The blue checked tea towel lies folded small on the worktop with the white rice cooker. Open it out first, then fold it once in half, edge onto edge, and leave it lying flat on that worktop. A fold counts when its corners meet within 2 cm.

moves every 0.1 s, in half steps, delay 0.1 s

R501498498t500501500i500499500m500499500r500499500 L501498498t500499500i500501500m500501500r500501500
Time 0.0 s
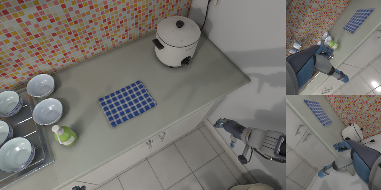C561 R584683303500600500451500587081t513490603i518589604m503590605r489590602e588566242 L459660242500600500549500413081t513510603i518411604m503411605r489410602e524562185

R501498503499500502500t500512501i500488501m500488500r500488500 L505502509t500489501i500512501m500512500r500512500
R500498509498500504500t500511501i500486501 L512508526i500514501
R500500520497500507500t500507501m500488500r500489500 L521516545t500486501i500513501m500512500r500512500
R499500530496500509500t500505500m500495500 L528522564t500488500i500511500m500512500r500512500
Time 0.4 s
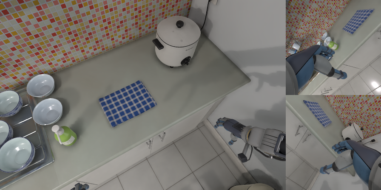C561 R584683304499600499451500587069t513498604i518579605m503581605r489581602e588567243 L460661245500600500549500413070t513502604i518421605m503419605r489419602e523562187

R498500537495500511500t500502500i500499500m500499500r500496500 L534526579t500488500i500510500m500512500r500512500
R499500541492500512500t500515500i500494500m500498500 L539530588502500501500t500495500i500502500m500502500r500506500
R499500541491500514500t500503500i500499500 L539532591t501480497i500510499m500505499r500505500
R499498541493500515500t501513500i500492500m500495500 L539532593t500495500i500504500m500502500
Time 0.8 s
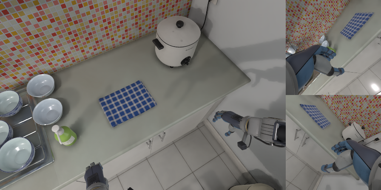C561 R583683313490599494450501587055t513507605i518572605m503576605r490575602e588570251 L468668264500600500549500413046t513490605i518432606m503430605r490432602e521564198

R498498543494500513500t500496500i500502500m500499500 L540532594t501480496i500513498m500509499
R498500543494500513500 L540530594t499506501i500498500m500502500
R498500543493500515500i500505500 L540530595
R498500543493500515500 L540530595502500501500
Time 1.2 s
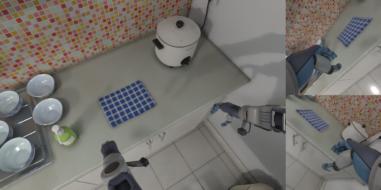C561 R582683323480597488450500587054t513507605i518573605m503574605r490575602e588574259 L476675285500600500549500413028t513478603i518439605m503436605r490434602e519569213

R498500543494500513500i500501500 L539530593
R498500543492500512500 L538530595
R498500543491500514500 L538530595
R498500543493500515500 L538530595e476546557
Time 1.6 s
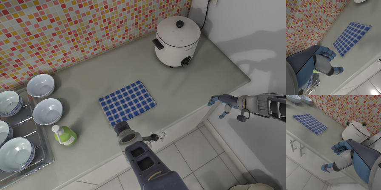C561 R581684333470594482450501587057t513505605i518574605m503574605r490575602e589580268 L485683306500600500549501413039t512486605i518435605m503435605r490434602e520577229

R497500540494500513500 L536530594e488550560
R499500541494502513500 L540530594e489556561
R498500543493502515500 L537530592502500501500e488562559
R498500543493500515500 L538532595e492568560
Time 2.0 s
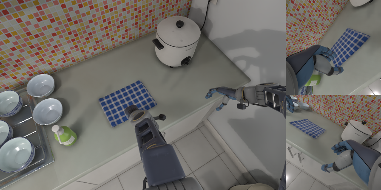C561 R580684342461589478451500587057t513505605i518574605m503574605r490575602e591587276 L493690327500600500550500413039t512486605i518435605m503435605r490434602e515588242

R497500540494500513500 L539536593e496576562
R496500538495500511500 L538542590
R493504530496500509500 L533552586
R490506522497500507500 L527562579
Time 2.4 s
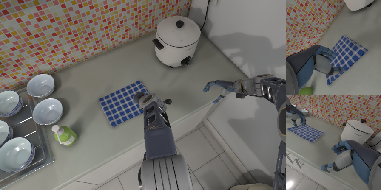C561 R579684350454585474450500587057t513505605i518574605m503574605r490575602e593595283 L500698345500600500549500413039t512486605i518435605m503435605r490434602e514604255

R487506514 L522568567
R488504508 L519568555
R490504502 L512556541
R494504499 L509542528
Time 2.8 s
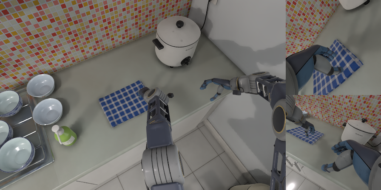C561 R576686354451583472450500587057t513505605i518574605m503574605r490575602e593598286 L506715362500600500549500413039t512486605i518435605m503435605r490434602e515627265

R496502498 L504524515
L502508505502500501500
hold
hold
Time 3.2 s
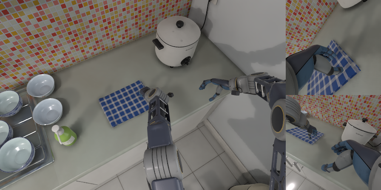C561 R576687354451583472450500587057t513505605i518574605m503574605r490575602e592599286 L507719366499600501550501413039t512486605i518435605m503435605r490434602e516637268

hold
hold
R499496497 L502496496
R500494496 L502494496
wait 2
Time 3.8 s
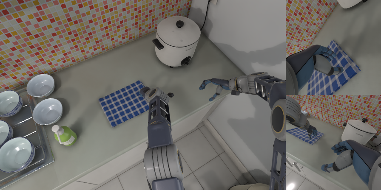C561 R576687354451583472450500587057t513505605i518574605m503574605r490575602e592599286 L507719365499600501550501413039t512486605i518435605m503435605r490434602e516636268

L500500496
L498510490
L498518486
L499518488
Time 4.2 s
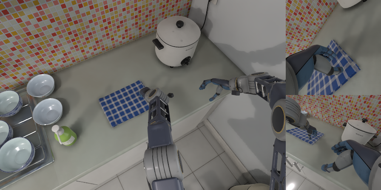C561 R576686354451583472450500587057t513505605i518574605m503574605r490575602e592598286 L507719365499600501550501413039t512486605i518435605m503435605r490434602e516636268

L498512495
L499508497
L501504498
L501502498
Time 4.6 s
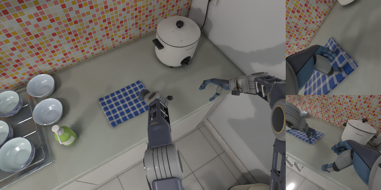C561 R576686354451583472450500587057t513505605i518574605m503574605r490575602e592598286 L506723364499600501550501413039t512486605i518435605m503435605r490434602e516637268

hold
Lt501501500
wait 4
L502500496t501501500
hold
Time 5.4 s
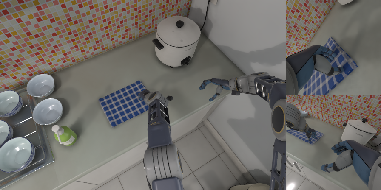C561 R576686354451583472450500587057t513505605i518574605m503574605r490575602e592598286 L506724364499600501550501413039t512487605i518435605m503435605r490434602e516638268

hold
L499500497
hold
Lt501495500i500505500m500504500r500505500
Lt500495500
Li500505500m500504500r500505500
Lt500496500i500505500m500504500r500505500
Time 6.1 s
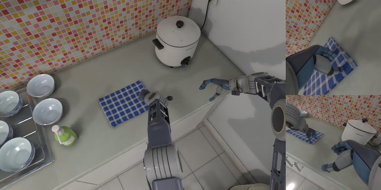C561 R576686354451583472450500587057t513505605i518574605m503574605r490575602e592598286 L506724363499600501549501413035t513485604i518438605m503437605r490437602e516638268

Lt500496500i500505500m500504500r500505500
Lt500496500i500505500m500504500r500505500
Lt500495500i500505500m500504500r500506500
Lt500495500i500505500m500504500r500506500
